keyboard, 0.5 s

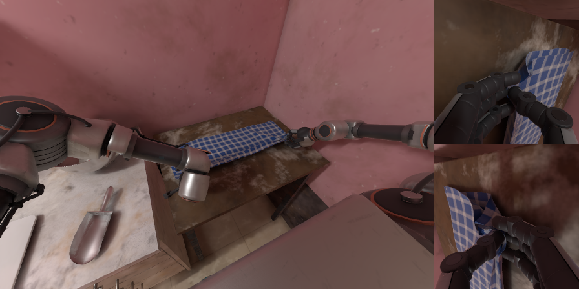R 384 575 587, -25 79 56, 39 61 -69, 0, tips 0 -12 145, 23 -8 142, 0 6 148, -23 -2 144. L -123 575 348, -26 79 56, -38 -61 69, 0, tips 0 11 144, 23 7 142, 0 -5 148, -23 6 144. Base. Head -24 46. Camera 603, 0 72 70, 100 0 0

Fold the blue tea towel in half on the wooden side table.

L> d4 f1 s8
